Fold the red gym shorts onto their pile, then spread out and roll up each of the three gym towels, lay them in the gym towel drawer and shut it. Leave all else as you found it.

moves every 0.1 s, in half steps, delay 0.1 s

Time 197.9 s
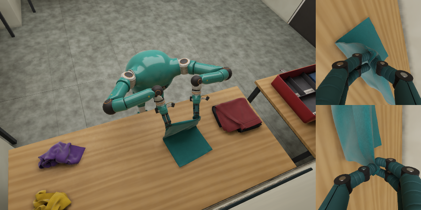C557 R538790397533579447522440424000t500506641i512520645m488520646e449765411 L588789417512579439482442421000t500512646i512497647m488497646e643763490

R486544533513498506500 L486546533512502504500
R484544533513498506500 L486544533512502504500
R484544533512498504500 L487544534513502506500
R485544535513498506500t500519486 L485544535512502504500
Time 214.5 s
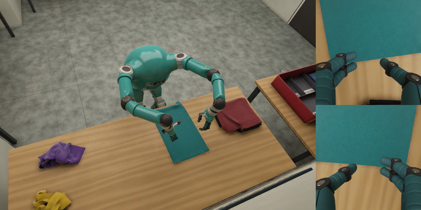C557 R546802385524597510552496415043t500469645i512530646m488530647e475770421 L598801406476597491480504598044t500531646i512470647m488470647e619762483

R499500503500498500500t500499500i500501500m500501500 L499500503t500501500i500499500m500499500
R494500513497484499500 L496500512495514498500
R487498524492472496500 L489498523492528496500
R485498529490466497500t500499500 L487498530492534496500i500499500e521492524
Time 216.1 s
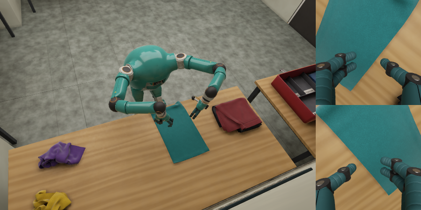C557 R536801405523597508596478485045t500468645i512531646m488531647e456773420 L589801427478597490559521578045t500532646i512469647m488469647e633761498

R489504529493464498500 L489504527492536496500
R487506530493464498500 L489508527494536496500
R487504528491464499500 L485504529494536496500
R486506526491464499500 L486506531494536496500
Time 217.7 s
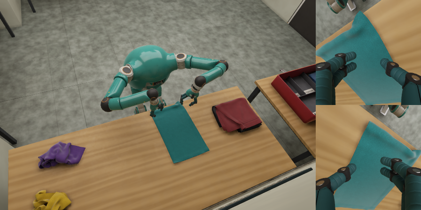C557 R524806430520598508553483583045t500468645i512531646m488531647e443777422 L578805452481598491596517477045t500532646i512469647m488469647e640764508

R492514518494466500500 L490512520495532498500
R493516515494468500500 L490514519495532498500
R493514515495468498500 L492514518497532497500
R493514515495468498500 L492514520496532495500e501500504
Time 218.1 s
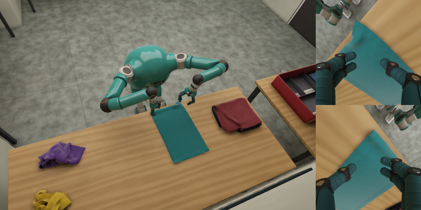C557 R522808435519598507530487595045t500468645i512531646m488531647e442779422 L576808457481598492587513453045t500532646i512469647m488469647e641766510

R493514515494468500500 L490514520494532496500
R493514515494470500500 L492514520495532498500
R493514515494468500500 L492514518495532498500
R495514515493468498500e492504501 L492514518494532496500
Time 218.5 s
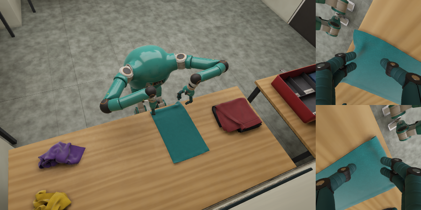C557 R520811439518598507506491599045t500468645i512531646m488531647e441781422 L574811461482598493574508433045t500532646i512469647m488469647e642766511

R495514515495468498500 L490516519496532495500
R493514515496468499500 L490516520497532497500
R493516515494468500500 L492516518495532498500
R493516515493468498500 L492514518495532498500
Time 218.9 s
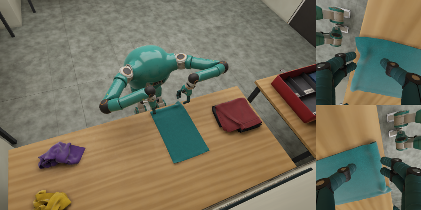C557 R519814442517598507482496598045t500468645i512531646m488531647e440783422 L572814465483598493555504417045t500532646i512469647m488469647e642768510

R493514515496470499500 L492514518495530498500
R497508510497482499500 L496508512497518497500e499494503
L499502504499506498500e498494501
hold
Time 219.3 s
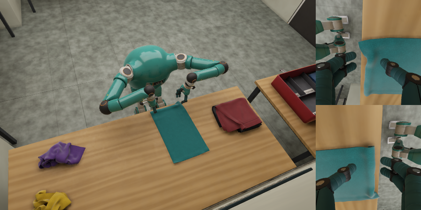C557 R518817445516598507463500593045t500468645i512531646m488531647e440785422 L570817468484598493538500407045t500532646i512469647m488469647e643769511

hold
hold
hold
R501522502503500503500 L511522500503500501500t500508500i500492500m500492500
R503546503 L518546502505500502500
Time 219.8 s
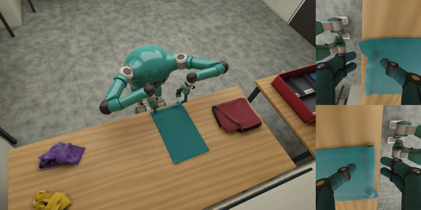C557 R518817445517598507463500593045t500468645i512531646m488531647e440785422 L570817469484598493537500407045t500532646i512469647m488469647e643769511

R503556503503500503500 L515556501505500502500
R501554502 L506554500
R500534500 L501534502m500498500
hold
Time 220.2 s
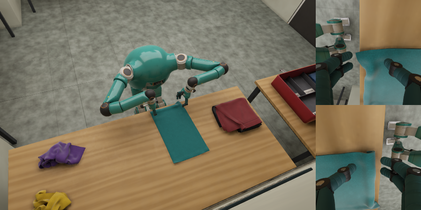C557 R518828445515599509463497593045t500468645i512531646m488531647e440791421 L573828469483598496537503407060t500539646i512462647m488462647e645774512

hold
hold
R500500500 L499500498
R500502500 L499502498
R500504500 L500504500
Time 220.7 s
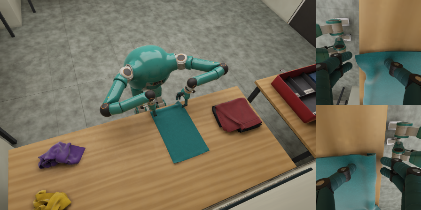C557 R518830445515599509463497593045t500468645i512531646m488531647e440792421 L573829469483598496537503407061t500539646i512462647m488461647e645775512

R501506502 L500506500
R501506502 L498506501
R500506500 L498504501
R500504500 L499504498
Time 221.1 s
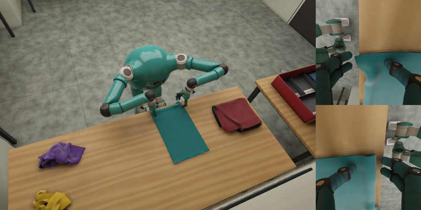C557 R518831446515599509463497593045t500468645i512531646m488531647e440792421 L573830469483598496537503407061t500540646i512462647m488461647e645776512

R500504500 L499504498
R500504500 L500504500
hold
Lt500501500
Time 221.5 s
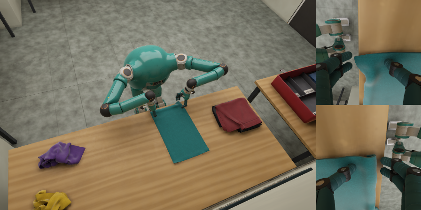C557 R518832446515599509463497593046t500468645i512531646m488531647e440793421 L573831469483598496537502407061t500540646i512462647m488461647e645776512

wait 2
Rt500505500i500496500m500495500 Lt500495500i500505500m500505500
hold
Rm500495500 Li500505500m500505500
Rt500505500i500496500m500495500 Lt500495500i500505500m500505500
Ri500496500m500495500 Lt500495500i500505500m500505500
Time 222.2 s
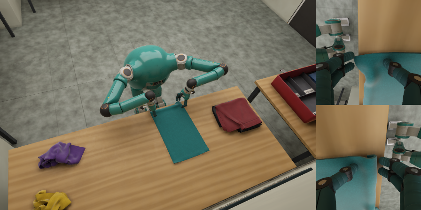C557 R518832446515599509463497593037t500472645i512527646m488526647e440793421 L573831469483598496537502407053t500536646i512466647m488466647e645776512

Rt500504500m500495500 Lt500495500i500505500m500505500
Rt500505500i500496500m500495500 Lt500494500i500505500m500505500
Ri500496500m500495500 Lt500494500i500506500m500505500
Rt500505500m500495500 Lt500494500i500505500m500505500
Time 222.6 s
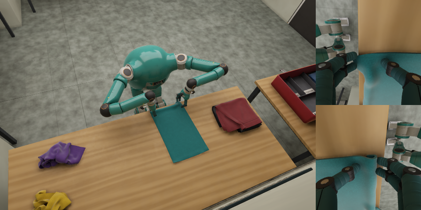C557 R518832446515599509463497593028t500477645i512523646m488520647e440793421 L573831469483598496537502407043t500532646i512472647m488471647e645776512

R503502501t500505500i500496501m500495500 Lt500494500i500505500m500505500
Rt500505500i500496501m500495500 Lt500494500i500506500m500505500
R500502500t500505500i500496500m500495500 L498504501t500494500m500505500
R500504500t500505500i500495500m500495500 Lt500494500i500506500m500505500
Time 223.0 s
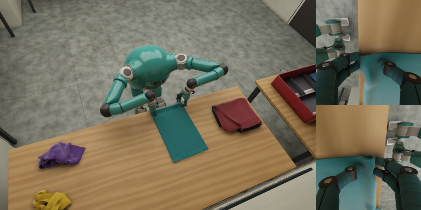C557 R519832446515599509463497593018t500482645i512519647m488515647e440793421 L573831469483598496537502407031t500526646i512478647m488477647e645776512

Rt500505500i500494500m500495500 Lt500494500i500506500m500505500
Rt500505500m500494500 Lt500494500i500506500m500505500
Rt500505500i500494500m500494500 Lt500494500i500506500m500505500
Rt500506500i500494500m500494500 Lt500494500i500506500m500506500
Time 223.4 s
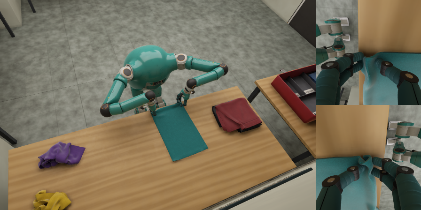C557 R519832446515599509463497593009t500486646i512514647m488510647e440793421 L572831469483598495537502407020t500520646i512484647m488482647e645776512

Rt500501499i500494499m500493499 Lt500494500i500506500m500506500
Rt500501499i500493499m500492499 Lt500494500i500506500m500506500
Ri500492499m500492499 Lt500493499i500506499m500506499
Lt500498499i500507499m500506500
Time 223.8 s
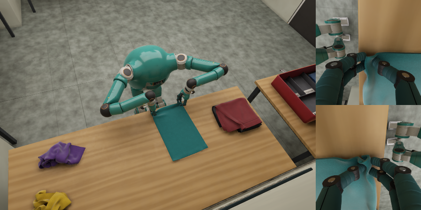C557 R519832446515599509463497593006t500485646i512511648m488506648e440793421 L572831469483598495537502407009t500515646i512489648m488489647e645776512

R499504498t500502499i500492499 Li500507499m500506500
Ri500492498 Li500507499
Ri500491498 Li500508499m500506500
R501504497i500495498m500495498 Lm500507499
Rt500514494i500488494m500487494 Li500504498m500502499
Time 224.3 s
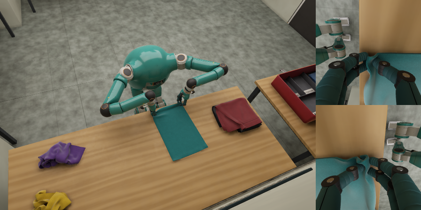C557 R518831446515599509463497593006t500483646i512508648m488504648e440793421 L572831469483598496537503407006t500516646i512492648m488493647e645776512

Rt500525488i500480490m500479489 Lt500486494i500512494m500510495
Rt500531483i500475486m500475485 Lt500475488i500520489m500517490
Lt500469483i500525486m500523487
hold
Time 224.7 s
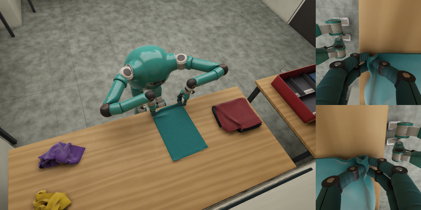C557 R519831446515599509463497593002t500485646i512506647m488502647e440793421 L572831469483598496537503407003t500515646i512495647m488496646e645776512

hold
hold
R499498498504500488500 L504498499494500513500
R497492497508500474500 L507494495489500523500
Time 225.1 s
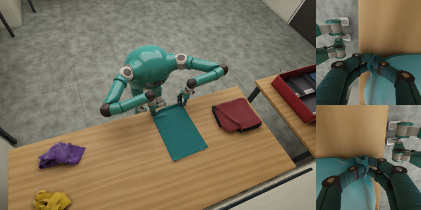C557 R519831446515598509463497593001t500485645i512506647m488502647e440793421 L572831469483598496537502407000t500514645i512498645m488496646e645776512

R495490498508502469500 L507490495487500528500
R496490499510502469500 L506488494487500528500t500476488i500516492m500518491
R497488499510500469500t500525487i500482490m500480488 L506488494487500528500t500482492i500512495m500513494
R497488497511500471500t500519491i500486493m500485492 L507490495487500528500t500486494i500509496m500510495
